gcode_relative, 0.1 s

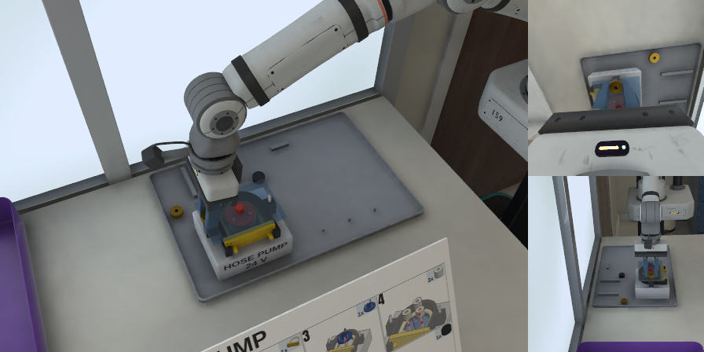R 801 -24 109, 14 0 -99, -3 -100 0, 24. Camera 926 492 794, -26 -60 -75, -91 41 -1

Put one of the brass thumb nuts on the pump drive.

G91 G1 X0.0 Y0.0 Z0.0 A0.0 B0.0 C0.0 S33.5
